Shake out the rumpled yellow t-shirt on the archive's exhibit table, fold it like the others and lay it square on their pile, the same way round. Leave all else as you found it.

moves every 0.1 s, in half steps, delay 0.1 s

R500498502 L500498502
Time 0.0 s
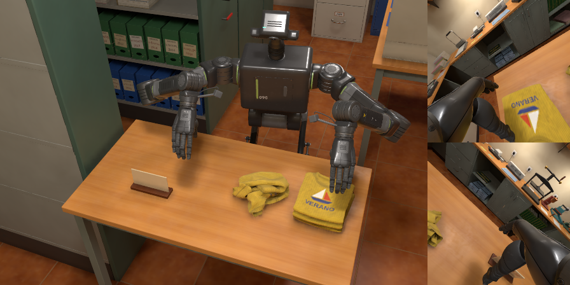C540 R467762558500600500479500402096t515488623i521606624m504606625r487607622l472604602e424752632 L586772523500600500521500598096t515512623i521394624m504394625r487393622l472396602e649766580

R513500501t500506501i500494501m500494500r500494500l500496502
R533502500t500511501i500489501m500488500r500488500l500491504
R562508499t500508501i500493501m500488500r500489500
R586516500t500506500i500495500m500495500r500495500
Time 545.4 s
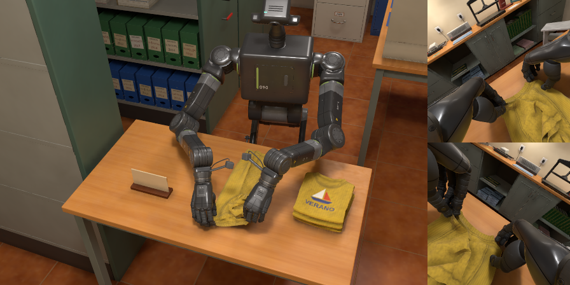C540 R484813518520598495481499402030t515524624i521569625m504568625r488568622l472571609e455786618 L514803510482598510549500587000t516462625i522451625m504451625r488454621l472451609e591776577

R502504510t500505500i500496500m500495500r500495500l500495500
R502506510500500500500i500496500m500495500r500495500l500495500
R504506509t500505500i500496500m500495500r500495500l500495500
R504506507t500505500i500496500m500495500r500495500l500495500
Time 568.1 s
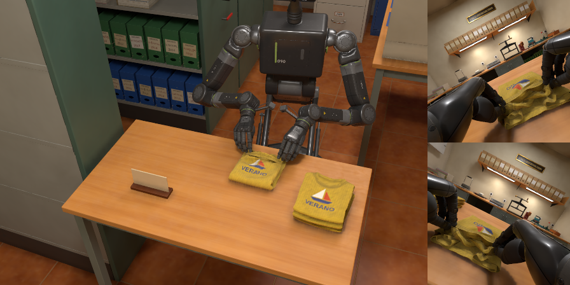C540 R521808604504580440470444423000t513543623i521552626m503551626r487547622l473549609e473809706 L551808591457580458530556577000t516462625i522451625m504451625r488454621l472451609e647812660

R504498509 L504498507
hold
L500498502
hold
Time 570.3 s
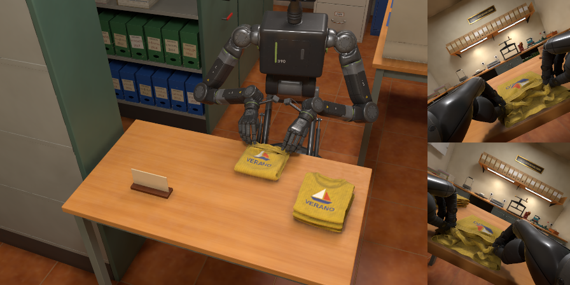C540 R526808617504580440470444423000t513543623i521552626m503551626r487547622l473549609e474811713 L556808604457580458530556577000t516462625i522451625m504451625r488454621l472451609e653815668

hold
hold
hold
L500498500
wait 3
R503498503498500500500 L503500503
R504498507 L504500507
R508500515 L505500513498500500500
R509500518498500500500 L506500517e511502512
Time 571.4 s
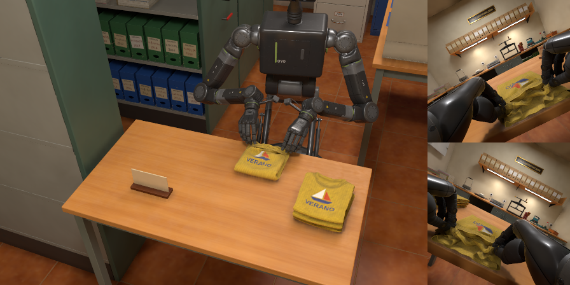C540 R526808617504580440470443423000t513543623i521552626m503551626r487547622l473549609e474811714 L557809604457580458530556577000t516462625i522451625m504451625r488454621l472451609e653815669

R509500520 L509500520499498502500e512504516
R510500522496502501500 L510500522499498502500
R510500522 L510500524
R510500522e501504512 L510500522496500501500
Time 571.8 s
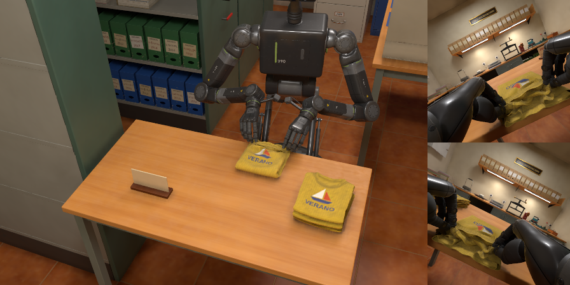C540 R528809621503579438469442425000t513543623i521552626m503551626r487547622l473549609e476813717 L558809608456579457528558577000t516462625i522451625m504451625r488454621l472451609e655816672

R510500522498500500500e499502513 L510500522
R510502522e500502516 L510502522496500501500
R510502522496500501500e504504517 L510502522
R509500520 L509502520
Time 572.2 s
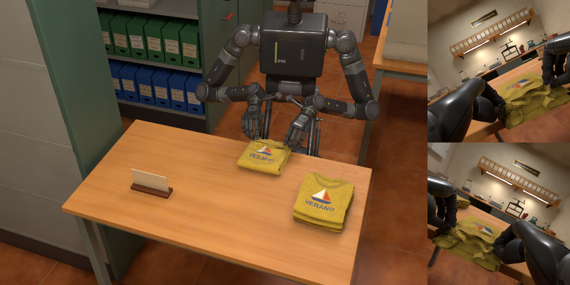C540 R529809625503578437469441425000t513543623i521552626m503551626r487547622l473549609e476813719 L560809612456578455528559576000t516462625i522451625m504451625r488454621l472451609e657817676

R506500517 L506500515499500502500
R504500509 L502498510
L501500506
R502500501
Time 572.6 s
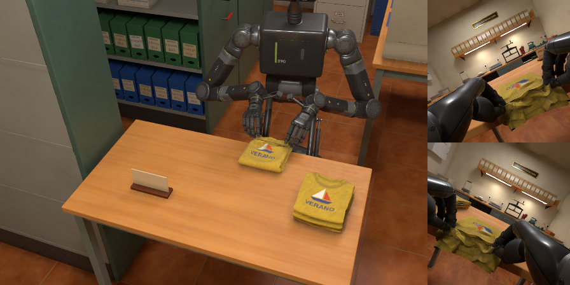C540 R530809628502577436470440426000t513543623i521552626m503551626r487547622l473549609e476814722 L561809615455577454527560575000t516462625i522451625m504451625r488454621l472451609e659817679

hold
hold
hold
hold
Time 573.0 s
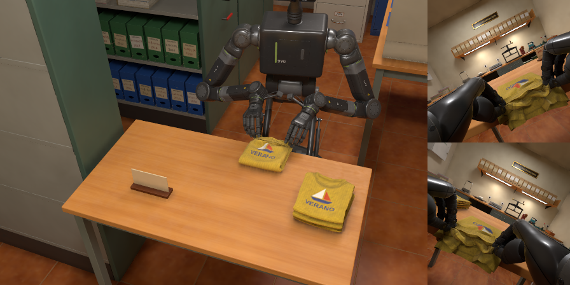C540 R531809629502577436470440426000t513543623i521552626m503551626r487547622l473549609e476814722 L561809616455577454527560575000t516462625i522451625m504451625r488454621l472451609e659817679

hold
R500500498
hold
hold
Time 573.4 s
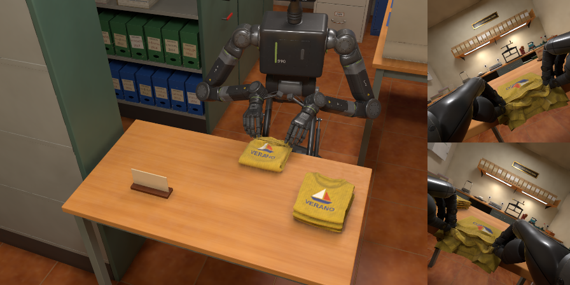C540 R531809629502577436470440426000t513543623i521552626m503551626r487547622l473549609e476814721 L561809616455577454527560575000t516462625i522451625m504451625r488454621l472451609e659817679

hold
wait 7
R500500500498500500500 L502498500t502478491
R500498502t503510495i499492496m501497497r500505500l499505500 L502498501498498500500t501485494i498507497m501500499r499495501l499495501
R500498502498502500500t502495500i500507501m501508499r499515501l498511501 Lt500500498i499493500m500490500r499485502l498488501
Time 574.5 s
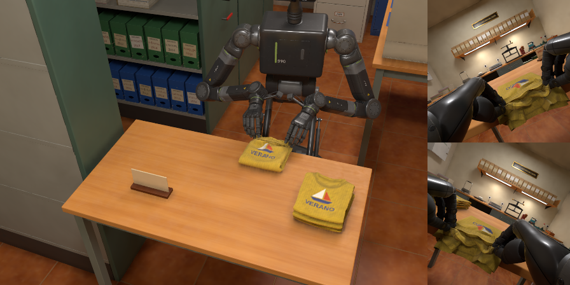C540 R530809628502577436470439427000t513543623i521552626m503552626r487548622l473550609e476814722 L561809616455577454527561575000t515462625i522451625m504450625r488453622l472451609e659817680

R501496504498502500500t502484501i500516501m501516499r500521500l498519501 L501498504t500512500i499487500m500483501r500482500l499482501
Rt502481502i500516499m500514499r500516500l500515500 L500496502498500500500t500514500i499481499m500482500l501482499
R502498501498500500500m500511500r501509499l501508499 L500498502t500513501i500483500r501491499l502489499
R502498501t500494500i500505499r500504500l502506499 L500498502498500500500t500506500i500491500m500496500r500494500l501494499
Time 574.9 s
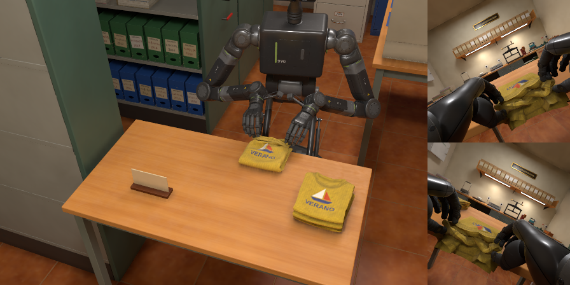C540 R531809629501576435469438427027t515526624i521568625m504567625r487568622l472567610e477814722 L561809616455576453527562574027t515474624i521433625m504431625r488435622l472430609e659818681

R502498501498500500500i500501500m500502500r500502500 L501498504499500502500t500501500i500498500
R500496502 Li500501500l500499500
R500496502496500501500l500501500 L502498501
R500498502 L502498501498500500500
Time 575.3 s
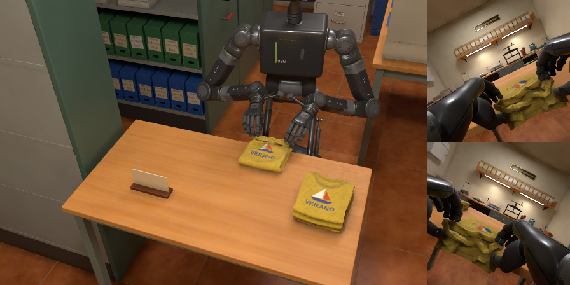C540 R531809629501575434469437428029t515525624i521569625m504569625r487569622l473571609e477814723 L561809617455575452526563574029t515475624i521431625m504431625r488431622l472428609e659818682

hold
L500498500
hold
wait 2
R500498502499498504500t500496500i500504500m500503500r500504500l500504500 L501498504498502499500t500503500i500497500m500497500r500497500l500497500
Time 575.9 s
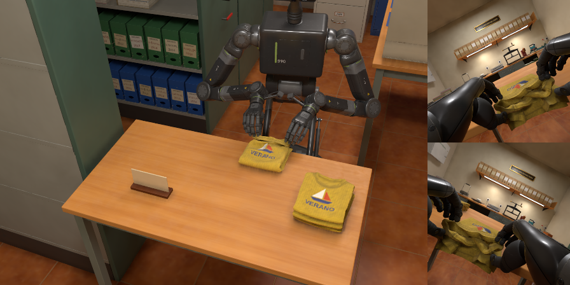C540 R531809629501574433470437429029t515525624i521569625m504569625r487569622l473571609e477814723 L562808617455575452526563573029t515475624i521431625m504431625r488431622l472428609e659818682

R503498505498496507500t500491500i500509500m500509500r500509500l500509500 L502498508493504498500t500509500i500491500m500492500r500491500l500492500
R504498507498494509500t500489500i500511500m500511500r500511500l500511500 L502498510491506498500t500511500i500489500m500489500r500489500l500489500
R504498507498494509500m500508500 L504500507491506498500l500492500
R504498507496494509500 L504500507493508496500
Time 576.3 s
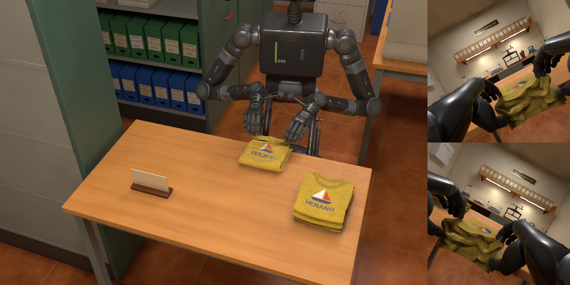C540 R531808631499574432475434429050t515515624i521579625m504580625r487580622l473582609e475814724 L562808618454573449529566569049t515485624i521421625m504421626r487420622l472418609e662817683

R504498507496494509500 L504498509493508496500
R503498505496494509500 L502496510491506496500
R503498505496492509500 L502498510491506498500
R504498507496492509500 L502498508491506498500
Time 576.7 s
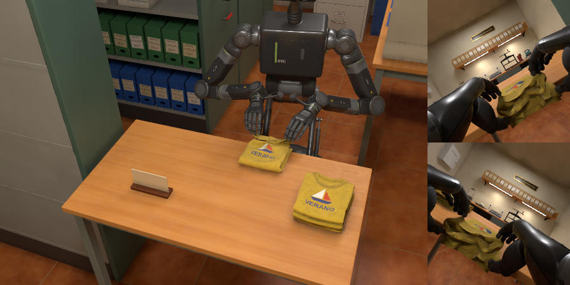C540 R532808632498571430483431430052t515513624i521580625m504580625r487581622l473583609e474812725 L562808620453571447534569564052t515486624i521420625m504420626r487419622l472417609e665816684

R504498507498494509500 L502498508493508498500
R503498505498494509500 L502498510493508496500
R503498505496494507500 L504498509491506496500
R503498505496494509500 L502498508491506498500
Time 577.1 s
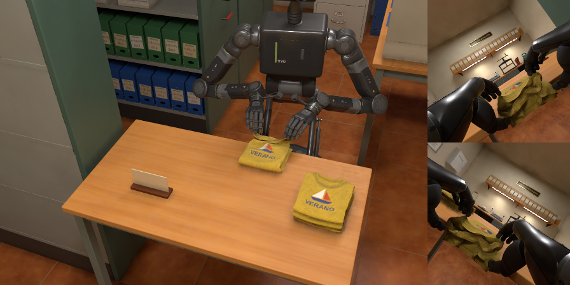C540 R532808633497570429489429430052t515513624i521580625m504580625r487581622l473583609e472811726 L563808621453570446538571559052t515486624i521420625m504420626r487419622l472417609e667815684

R504498507498494509500 L502500508493506498500
L501500504496504499500
R500498500499498502500 L502500501498502499500
hold
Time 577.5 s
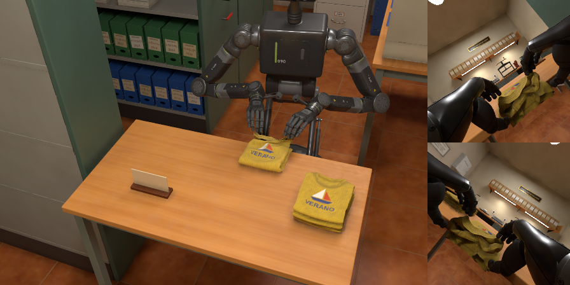C540 R533808634496569427495427432052t515513624i521580625m504580625r487581622l473583609e470810727 L563808623452568445541573554052t515486624i521420625m504420626r487419622l472417609e669814685

L500498500
R500500500
R502500501t500495500i500505500m500505500r500505500l500505500e497498497 Lt500505500i500495500m500495500r500495500l500495500
R503502505498500500500 L501500504497500503500l501497500
R504504509494500501500 L504504509495500503500t500505500l501498500e505502521
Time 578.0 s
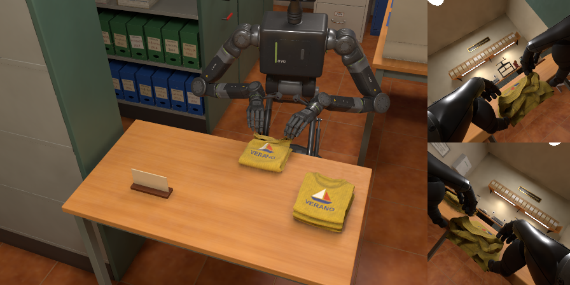C540 R533808634496568427495427432054t515512624i521581625m504581625r487582622l472584610e470810727 L563808623452568445541573554054t515487624i521419625m504419626r487418622l472416609e670814685

R508506515491500504500 L506508515491500504500r500498500l500498500e507504535
R510508516489500505500 L507508519489500505500t500501500i500499500
R510510516487500505500 L507510519487500505500l500499500
R508512515487500505500 L504508517487500505500
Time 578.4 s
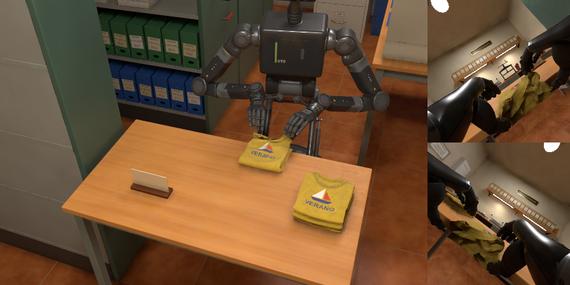C540 R534809636494564424496424436062t515509624i521585625m504585625r487586622l472588609e471810730 L564808625450564441539577550062t515492624i521415625m504415626r487414622l472412609e671814691

R508512515485500506500 L503510514485500506500
R507512511485500506500 L503510512483500508500
R507516511483500506500 L501514512483500508500
R506514509483500508500 L494504510482500511500
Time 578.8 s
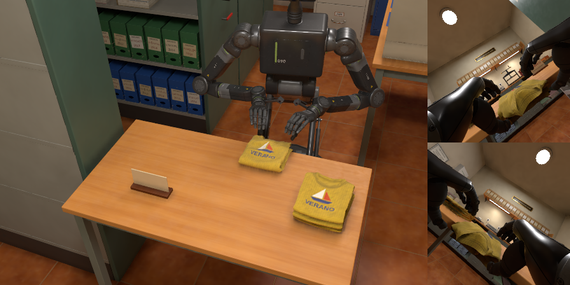C540 R536811639492555417500417445062t515509624i521585625m504585625r487586622l472588609e472811735 L565810629447554434535584541062t515492624i521415625m504415626r487414622l473412609e666818709

R506514507485500508500 L493502506480500511500
R503512503487500505500 L501518506486500503500
R500512502490500502500 L506532507
R502508500492500502500 L503520503496500499500
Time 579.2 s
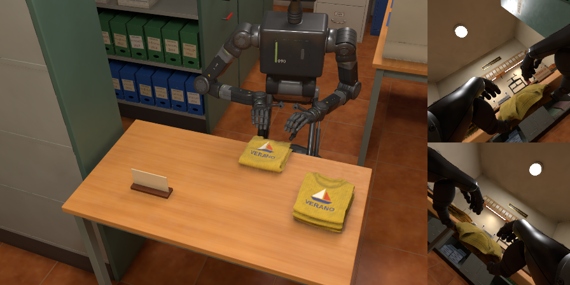C540 R536813641489546412503412453062t515509624i521585625m504585625r487586622l472588609e473811736 L565812630445545429532589532062t515492624i521414625m504415626r487414622l473412609e640820736

R503504497
hold
L501498498
hold
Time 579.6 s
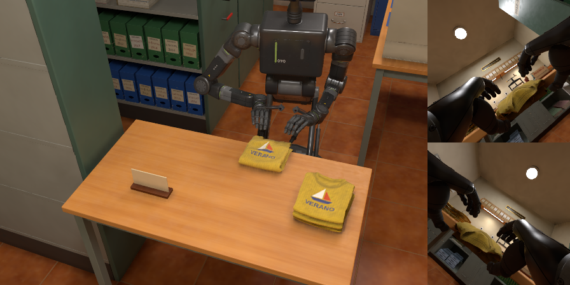C540 R537814641489544411504410456062t515509624i521585625m504585625r487586622l472588609e473812736 L565814630445543429531590530062t515492624i521414625m504415626r487414622l473412609e636819739

hold
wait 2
R501500496 L499500496
hold
hold
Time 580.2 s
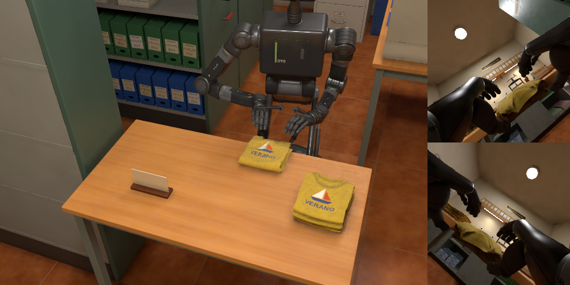C540 R537814641489544411504410456062t515509624i521585625m504585625r487586622l472588609e473812736 L565814630445543429531590530062t515492624i521414625m504415626r487414622l473412609e636819738

hold
R497502497499500502500t500497500i500503500m500503500r500503500l500503499 L499504496498500500500t500504500i500497500m500496500r500496500l500497499
R494508493495500503500t500492500i500508500m500508500r500508500l500506498 L498510490494500501500t500508500i500492500m500492500r500492500l500494498
R490514486491500504500l500506498 L496516484491500504500
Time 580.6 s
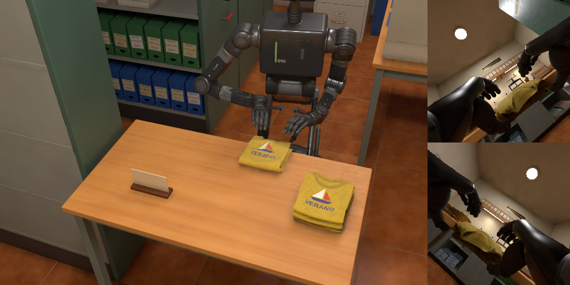C540 R536815640489542410505410457068t515506624i521588625m504588625r487589622l472591609e473811736 L564815630445542428531591529069t515495624i521411625m504411626r487410622l473409608e633819739

R489516482489500505500 L493516481487500505500l500496499e446502499
R486514477491500504500l500502499 L492512475489500505500e465506484
R486508475493500504500 L491508471e487512472
R485504471 L490504467497500503500e502514465
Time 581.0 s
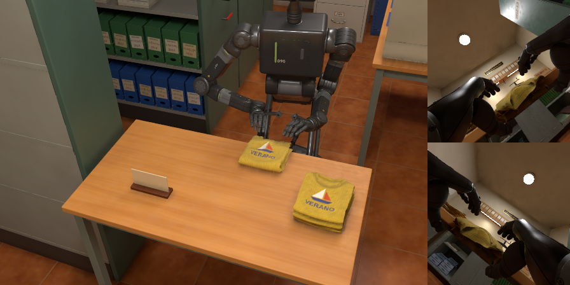C540 R534817637488537408507408462077t515501624i521593625m504593625r487594622l472594607e473812734 L563817626444535425529593523078t515500624i521407625m504407626r487406622l473406607e625819738

R486504468498500500500 L488504468e511516462
R486502468l500499500 L488502468e515516459
R486502468 L488500468e517516459
R488500468l500501500 L488500468e515514459
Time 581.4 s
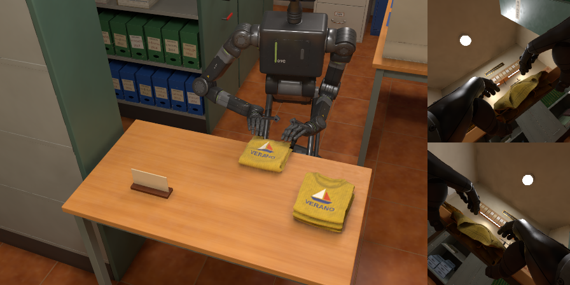C540 R531818630487535407507407464077t515500624i521593625m504593625r487594622l472594607e472811730 L560817619443534425528594522078t515500624i521407625m504407626r487406622l473407608e627823729

R488498468l500501500 L488500468e514512457
R489498470 L489500470e509510461
R489500472 L491498471e506508466
R492500477 L492500477e500504475
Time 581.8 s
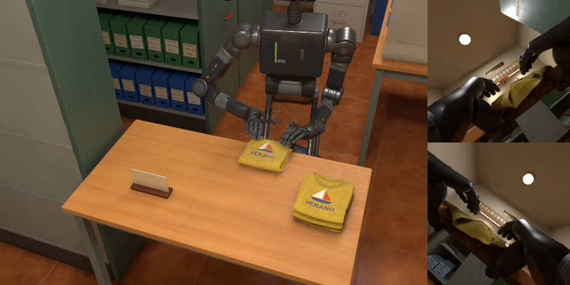C540 R528818625487535407507407464077t515500624i521593625m504593625r487594622l472595607e471811727 L558818614443534425528594522078t515500624i521407625m504407626r487406622l473407608e629825721

R496498483 L496500483e498502482
Le498502492
R499498496498500500500
L500498500
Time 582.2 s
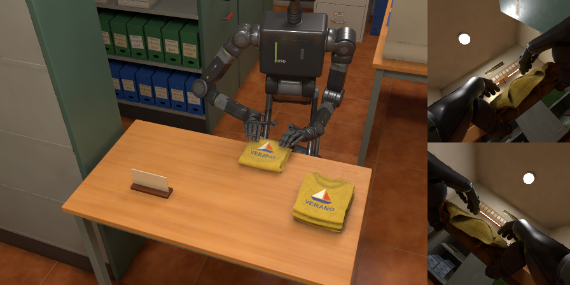C540 R528818623488535407507407464077t515500624i521593625m504593625r487594622l472595607e471811726 L557818611443534425528594522078t515500624i521407625m504407626r487406622l473407608e629826719

hold
R502500500
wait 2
R502500501 L502500500
hold
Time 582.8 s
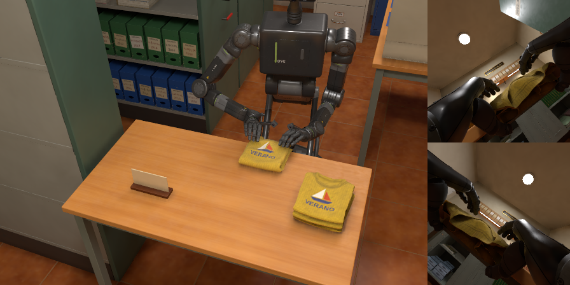C540 R527818623487534407508407465077t515500624i521593625m504593625r487594622l472595607e471811726 L557817612443534425528594522078t515500624i521407625m504407626r487406622l473407608e629826719

hold
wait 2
R502498500t500504500i500497500m500497500r500498500l500491502 L502498501t500497500i500503500m500503500r500502500l500503501
R504498501t500510500i500491500m500491500r500492500l500486502 Lt500491500i500509500m500508500r500508500l500508502
R505496503t500514500i500488500m500488500r500489500l500484502 L501496504t500488500i500512500m500512500r500511500l499512501
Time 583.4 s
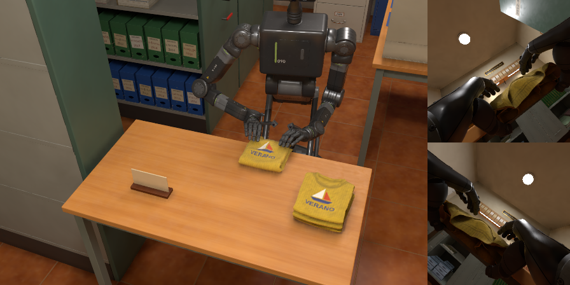C540 R528818623487534407508407465070t515504624i521589625m504590625r487591622l472586609e472811726 L557817612443534425528594522072t515497624i521410625m504410626r487409622l473412609e629826719

R505496503t500513500i500488500m500488500r500489500l500494500 L499496504t500488500i500512500m500512500r500511500l499509500
R504496501t500506500i500493500r500492500 L499496504t500489500i500511500m500512500r500512500l499506499
R504498501t500509500i500495500m500498500r500493500l500499500 L501498504t500492500i500505500m500505500r500505500l500501499
R504496501m500499500r500494500l500497500 L501496504t500497500i500504500m500504500r500505500l500502500
